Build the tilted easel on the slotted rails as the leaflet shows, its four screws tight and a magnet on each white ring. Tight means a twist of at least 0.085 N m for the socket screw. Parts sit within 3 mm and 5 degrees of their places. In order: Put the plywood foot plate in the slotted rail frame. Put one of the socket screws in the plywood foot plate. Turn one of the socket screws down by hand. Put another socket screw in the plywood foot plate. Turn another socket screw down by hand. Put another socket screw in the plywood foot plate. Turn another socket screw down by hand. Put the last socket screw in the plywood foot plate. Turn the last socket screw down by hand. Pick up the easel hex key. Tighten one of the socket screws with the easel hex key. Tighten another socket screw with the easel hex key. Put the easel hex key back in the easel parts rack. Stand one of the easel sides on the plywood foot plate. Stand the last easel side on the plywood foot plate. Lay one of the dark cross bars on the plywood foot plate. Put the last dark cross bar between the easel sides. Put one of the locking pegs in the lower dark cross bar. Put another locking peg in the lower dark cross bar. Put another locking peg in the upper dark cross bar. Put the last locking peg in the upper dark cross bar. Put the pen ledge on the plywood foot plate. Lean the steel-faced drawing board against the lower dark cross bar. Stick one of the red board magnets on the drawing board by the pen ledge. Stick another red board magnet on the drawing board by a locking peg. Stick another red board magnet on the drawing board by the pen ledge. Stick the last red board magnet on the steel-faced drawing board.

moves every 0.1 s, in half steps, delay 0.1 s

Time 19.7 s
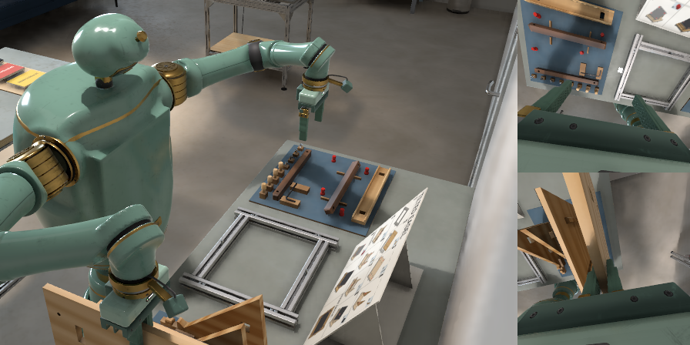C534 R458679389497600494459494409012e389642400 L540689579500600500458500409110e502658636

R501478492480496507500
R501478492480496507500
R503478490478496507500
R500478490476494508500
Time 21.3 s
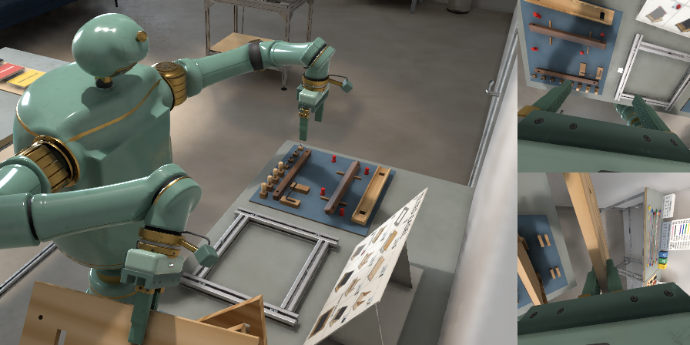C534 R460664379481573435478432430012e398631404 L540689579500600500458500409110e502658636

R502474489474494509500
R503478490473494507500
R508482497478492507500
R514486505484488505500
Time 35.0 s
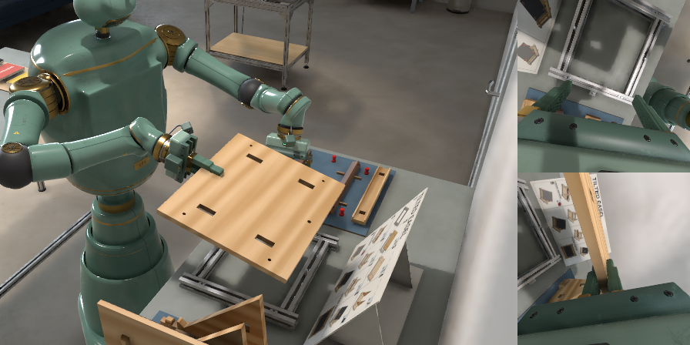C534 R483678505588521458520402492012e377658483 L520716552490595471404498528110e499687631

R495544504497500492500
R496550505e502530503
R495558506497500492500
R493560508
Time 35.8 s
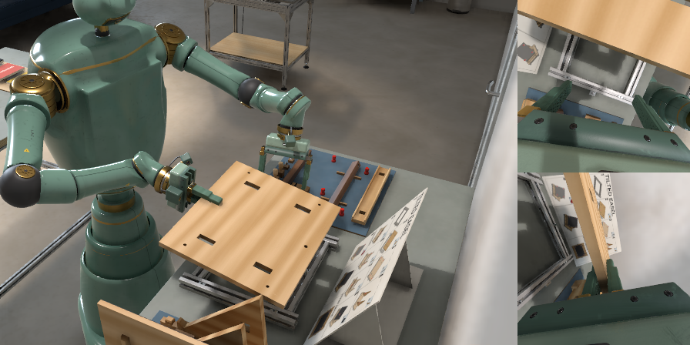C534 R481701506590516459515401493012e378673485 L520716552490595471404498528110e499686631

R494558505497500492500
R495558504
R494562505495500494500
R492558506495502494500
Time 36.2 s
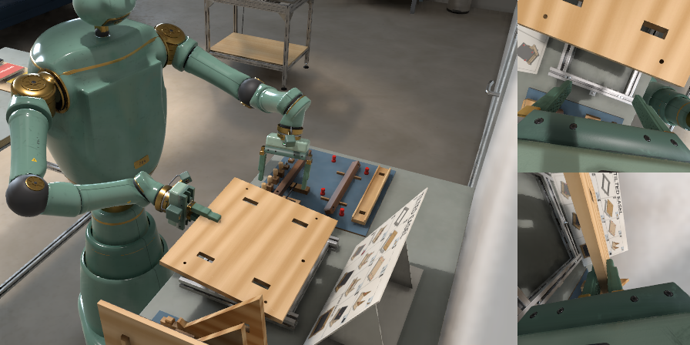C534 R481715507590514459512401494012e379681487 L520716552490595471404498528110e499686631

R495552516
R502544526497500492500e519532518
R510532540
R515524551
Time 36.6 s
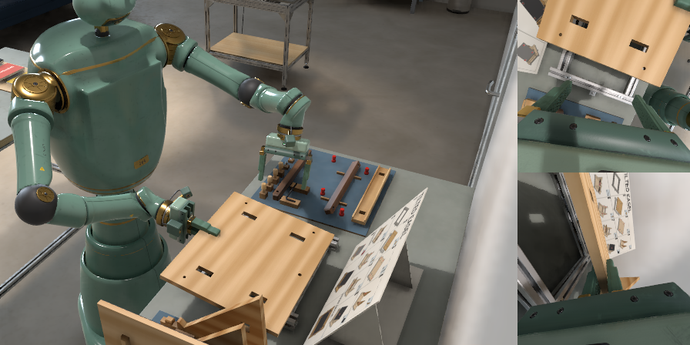C534 R480728510590512458510401494012e381689491 L520716552490595471404498528110e499686631

R517518557
R517516560496498495500
R517516560
R517516557e532528533
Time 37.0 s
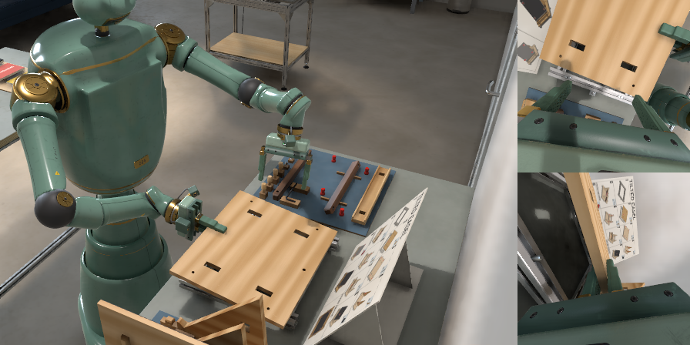C534 R484734521590512457510401495012e388697497 L520716552490595471404498528110e499686631

R512512546
R507504532
R502500516
hold
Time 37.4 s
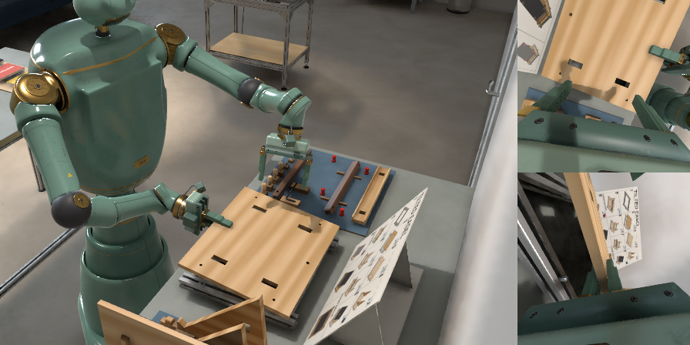C534 R487738530590512458511401495012e394702503 L520716552490595471404498528110e499686631

R498494501
hold
R500496503
R498502504497500492500
R498510507497498492500
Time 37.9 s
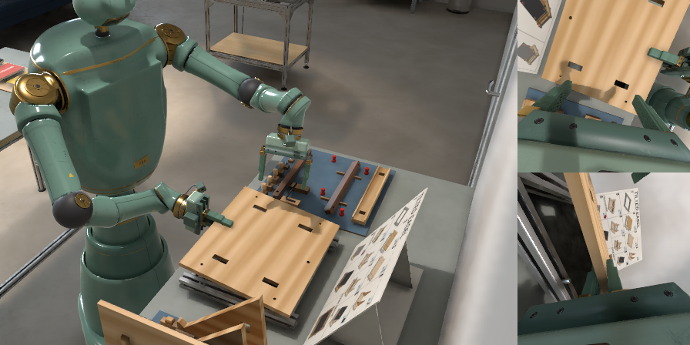C534 R487738531590512458510401495012e394702504 L520716552490595471404498528110e499686631

R498514507
R498514507
hold
hold
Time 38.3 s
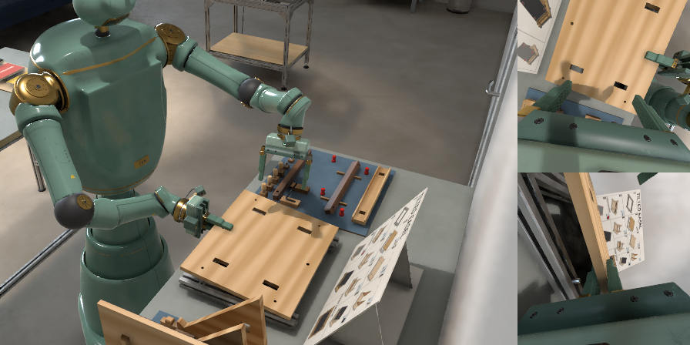C534 R487742532591511459510401495012e394704505 L520716552490595471404498528110e499686631

R498492501
hold
R498494501
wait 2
R498496501
R498498501
R498500501
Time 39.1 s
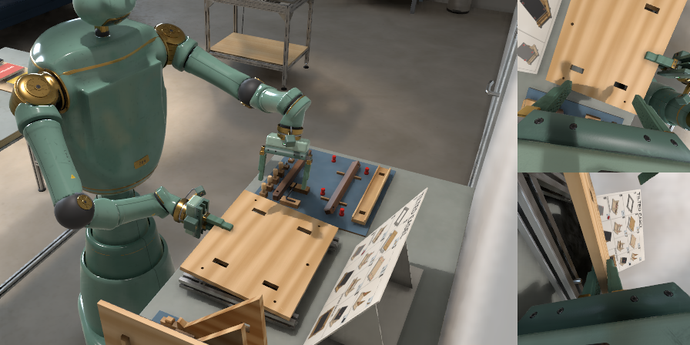C534 R487742532591511459510401495012e394705506 L520716552490595471404498528110e499686631

R498500501
R498502501
R498502501
R497502500
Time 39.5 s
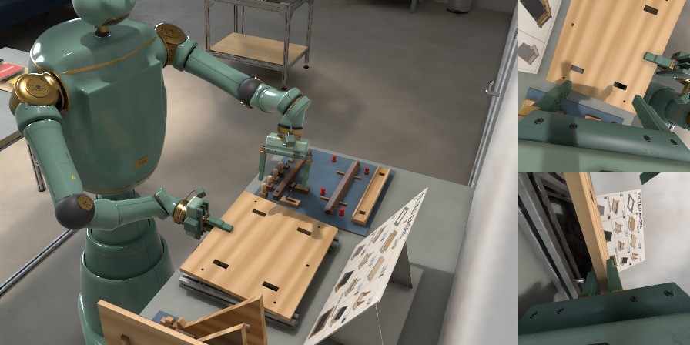C534 R487744532591511459509401495012e394705506 L520716552490595471404498528110e499686631

R497502500
R497500500
hold
R497496500
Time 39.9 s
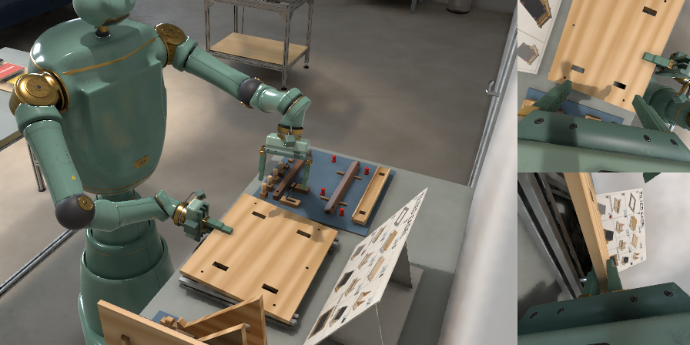C534 R487745532590511459510401495012e394706507 L520716552490595471404498528110e499686631

hold
hold
hold
hold
R498496501500500500514
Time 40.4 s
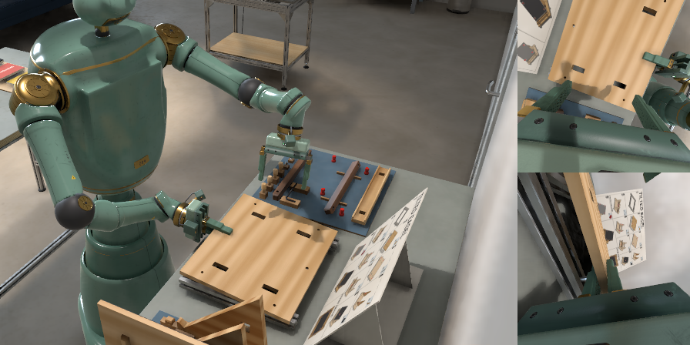C534 R487745532591511459510401495012e394706507 L520716552490595471404498528110e499686631

R500494503500500500507
hold
R498496504
R494496505
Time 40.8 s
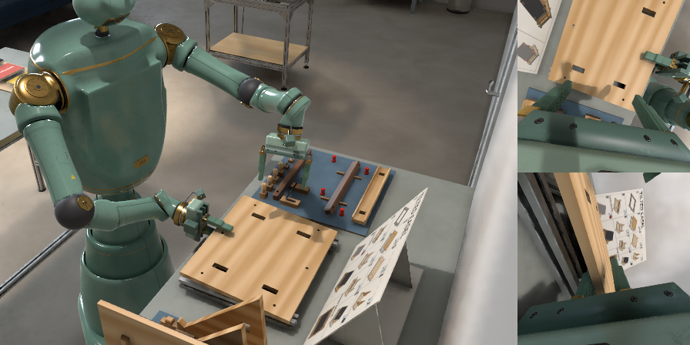C534 R487745532591511459510401495027e394706506 L520716552490595471404498528110e499686631

R488496507
R483496508e498500497
R485496506
R486498505500500497500
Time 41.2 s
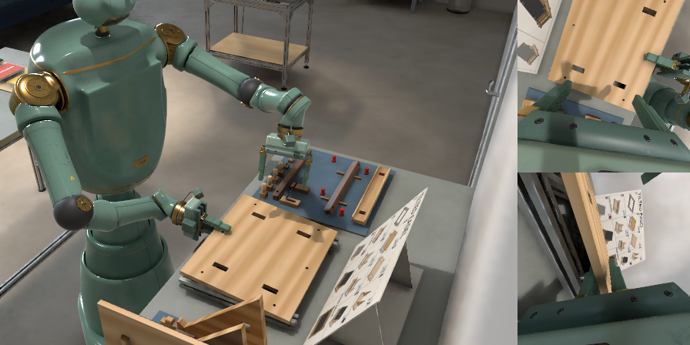C534 R485745533591511459510401495020e393706506 L520716552490595471404498528110e499686631

R485498506
R483496508
R485494506
R485496506499500498500
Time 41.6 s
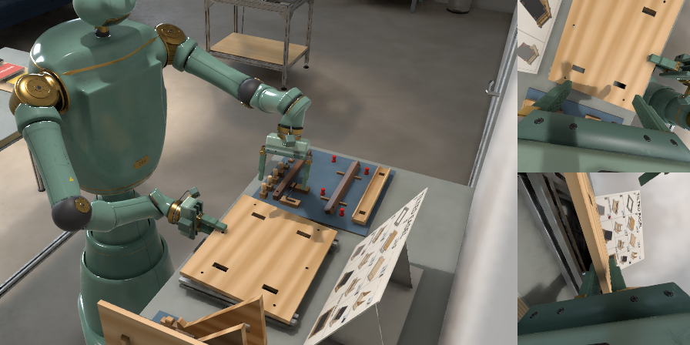C534 R482744534591510459509401495020e392707506 L520716552490595471404498528110e499686631

R484496509
hold
hold
R498496501
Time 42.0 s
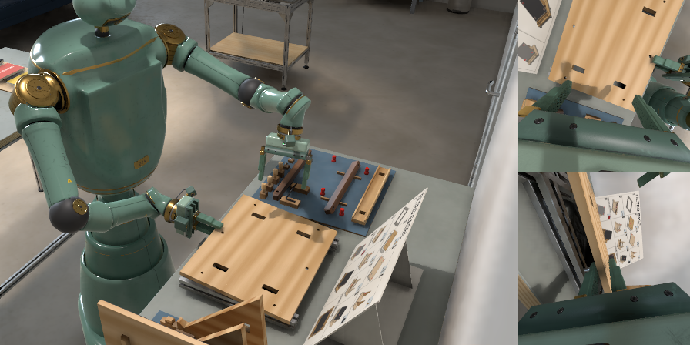C534 R480744535591510459509400495020e390708506 L520716552490595471404498528110e499686631

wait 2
R498498501
R497500502499500498500
R495502504498500497500
R494504505498500497500
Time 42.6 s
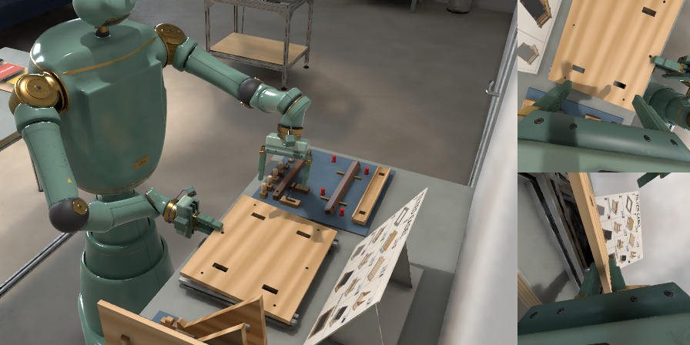C534 R480745535591509459508400496020e390708506 L520716552490595471404498528110e499686631

R492506503498500497500
R492504503496500495500
R494504505496502495500
R494504505498502497500
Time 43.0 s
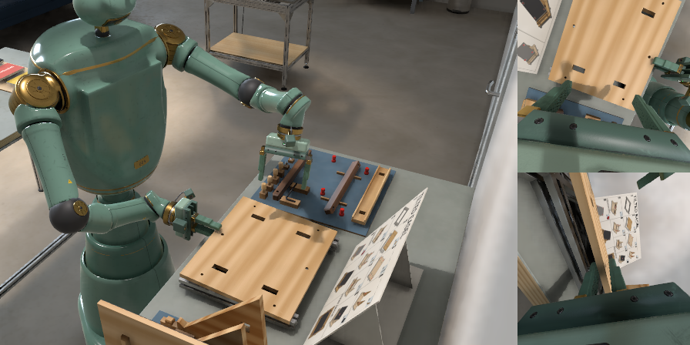C534 R479746536591506459505400498020e390709507 L520716552490595471404498528110e499686631

R494504505498500497500
R492504503496500495500
R494504502
R495502504
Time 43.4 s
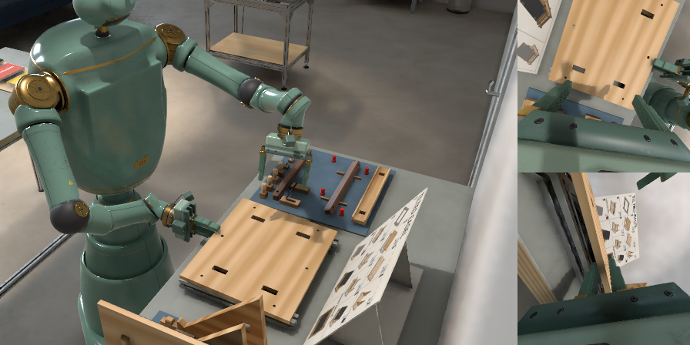C534 R478748537591503458503400499020e389711509 L520716552490595471404498528110e499686631

R497500502499500498500
hold
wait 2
R498498501
R498500501
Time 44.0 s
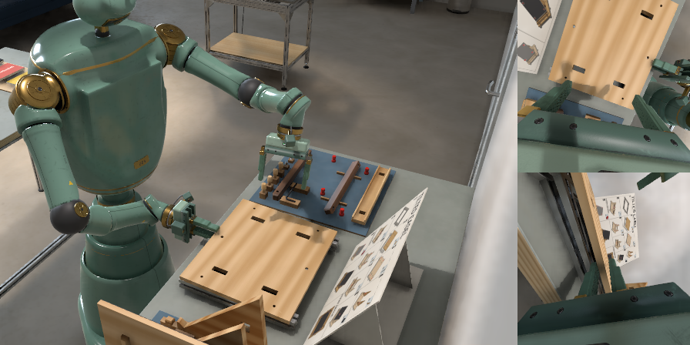C534 R478748537591502458503400500020e389712509 L520716552490595471404498528110e499686631

R500502503499500498500
R500504503
R500506503499500498500
R498508501498500497500
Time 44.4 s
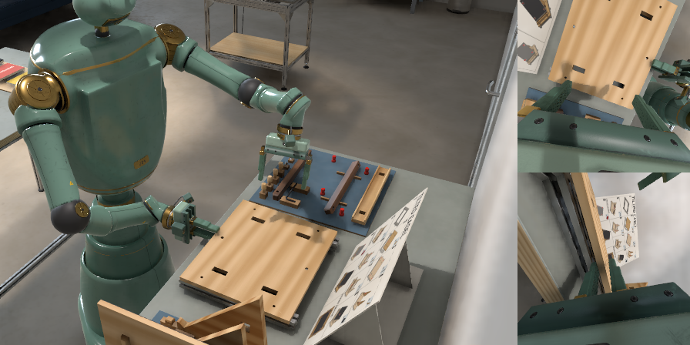C534 R478749537591502458502400500020e389712510 L520716552490595471404498528110e499686631

R500508500
R500506500
R500504500499500498500
R500504500e506500505
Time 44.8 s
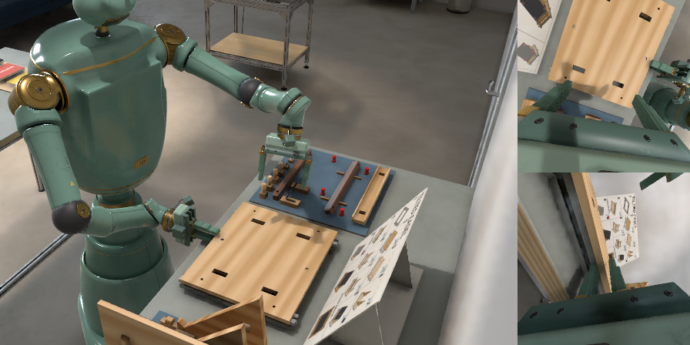C534 R478751537591500458501400501020e389714511 L520716552490595471404498528110e499686631

R500502500499500498500
R498500501
hold
hold
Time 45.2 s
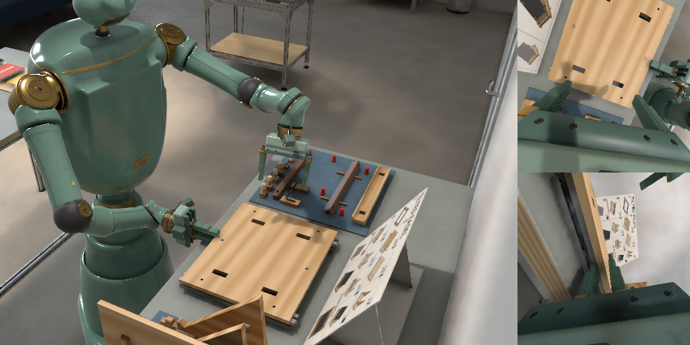C534 R478752537591499458500400501019e390714512 L520716552490595471404498528110e499686631

hold
hold
hold
R500502500
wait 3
R485498506500500500516
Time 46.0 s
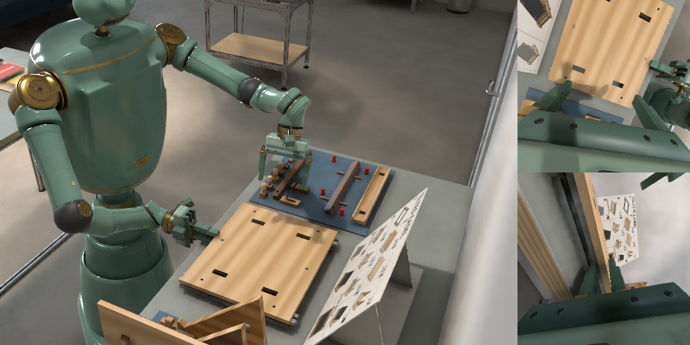C534 R478752537591499458500400501019e390714512 L520716552490595471404498528110e499686631

R471496514
R463496517
R465498516
R477498509
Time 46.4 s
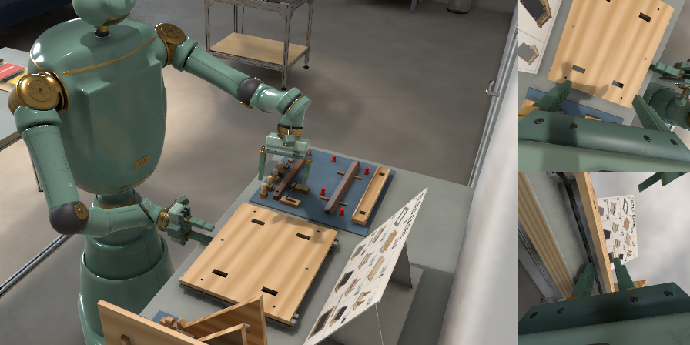C534 R473752540591500458500400501035e387715512 L520716552490595471404498528110e499686631

hold
hold
hold
R498490494508502504510e503488488 L502502513503494500460
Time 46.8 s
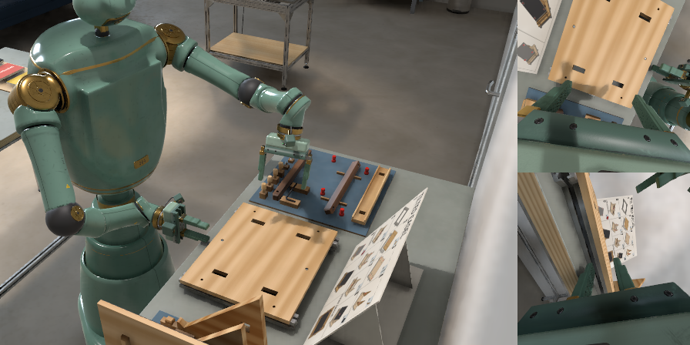C534 R470752541591500458500400501035e385716512 L520716552490595471404498528110e499686631

R498478484514504509500 L505504526503488500460
R498468477521504515500 L507506540504482502460
R497460472525504517500 L506508545504478502460
R496456471526506518500 L506508548507476502460
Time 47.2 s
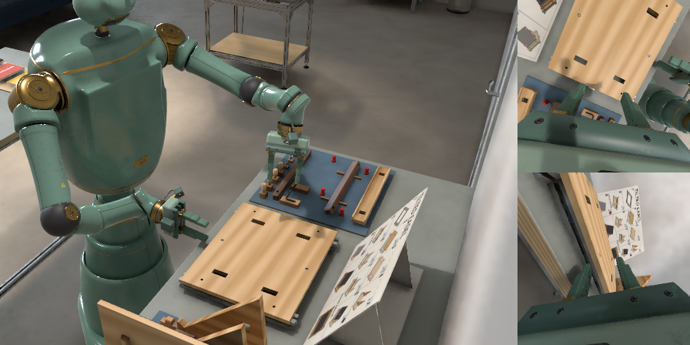C534 R470747537589512457508401489045e384712507 L521717558492596472402497518051e500687636

R496456471527506520500 L504508549507476502488
R496456471527506520500 L505508551505476504500
R496458471527504520500e488456464 L507510550504478502500
R497458470527504520500 L507510550507478502500
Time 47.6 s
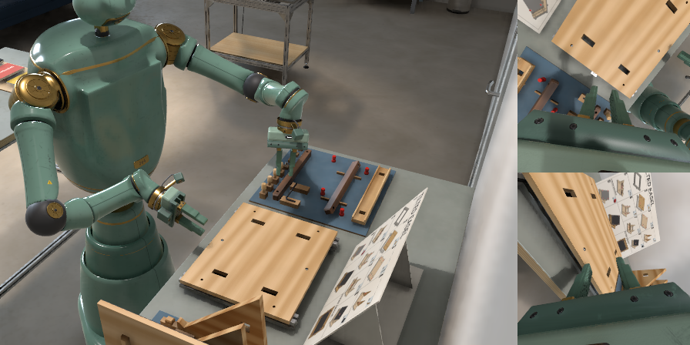C534 R469738531584533458521407469045e380704499 L523719569495597475400495500024e502688646

R497456470526506518500 L506508548507476502500
R496456471527506520500 L506508548505476504500
R495456469527506520500 L507510550505476504500
R487458470525514514500e491454477 L507510550507478502500
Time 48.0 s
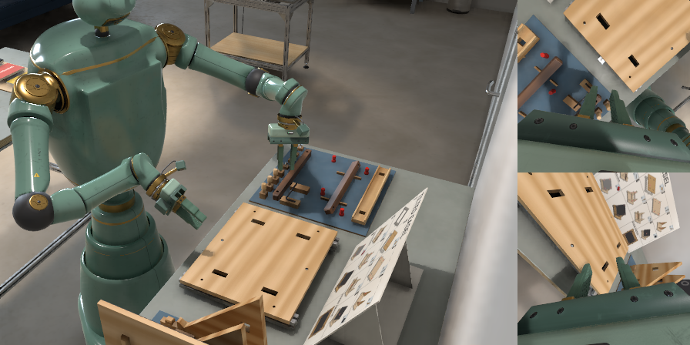C534 R468729524577553463532419450045e377695492 L524721579498598478402494482024e503689655

R482460469524520509500 L506510548506478501500e499502538
R476462468523524508500 L504508549504476502500
R475464466522526509500 L505508551505476504500
R476462468522526509500 L508506551507476502500
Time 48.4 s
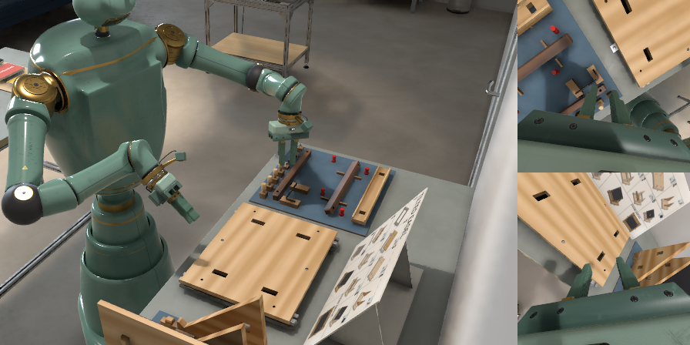C534 R464721518567565464529432432045e375687488 L526723589500598481406493465024e503689664

R477462469523526508500 L507508550507476502500
R477464472522524506500 L506506548504478502500
R477464472520524507500 L507506550504478502500
R475464473522526509500 L505508551507476502500
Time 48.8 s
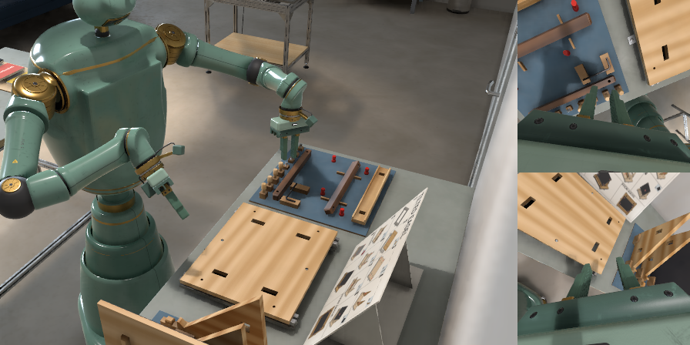C534 R459713511557574464518446418045e372680485 L527725600502599485414494450024e503687673

R476462471522526509500 L504508549507476502500
R476462471522524509500 L506508548507476502500
R477462472523524508500 L507508550505476504500
R477462472523524508500 L505508551504476502500
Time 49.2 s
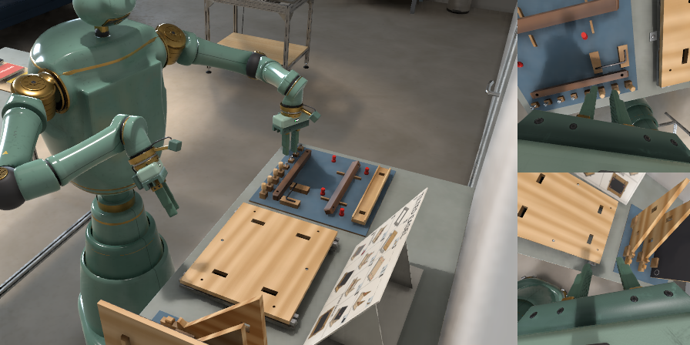C534 R453705505546583467505461408045e370673483 L529727610502599490424495435024e501685681

R477460469522526509500 L504508552506478501500e488496534
R476460471522526509500 L505508551507478502500
R476460471523524508500 L507510550507476502500
R477460469523524508500 L507508550506476501500
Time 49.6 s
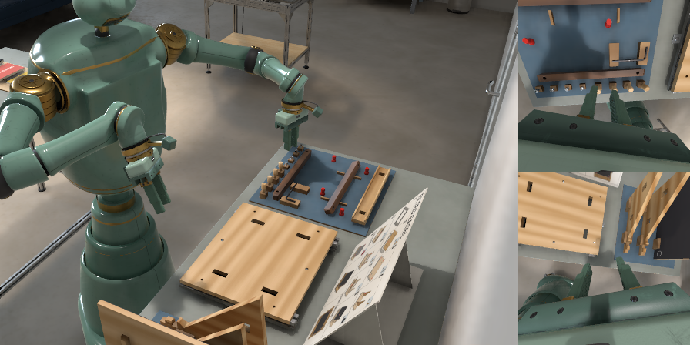C534 R449698500537589473491475404045e366665482 L530729620502600494435496424024e499683688

R477460469522524509500 L504508549504476502500
R476458471522526509500 L504508549505476504500
R478462474520524507500 L505506546507478502500
R483470480516518505500 L503506538504482502500
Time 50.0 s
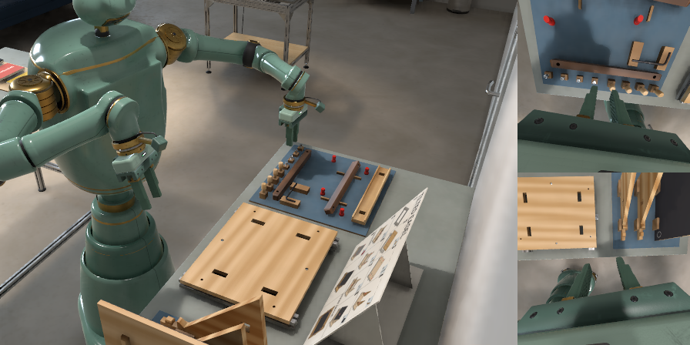C534 R443688493527595484473492404045e363658481 L532731631501600498452499412024e497680695

R489480488511512504500 L502504526503488500500
R494490495 L501502514
R499498498
R500500500500500500500
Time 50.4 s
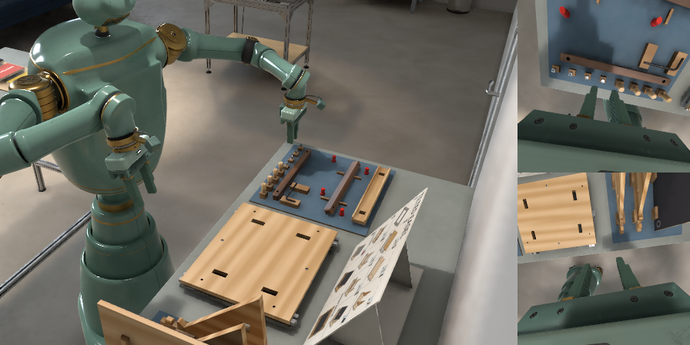C534 R441685491523597489466498406045e362655481 L532732636501600500458501409024e495679698

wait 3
L499500498
hold
L500500500
hold
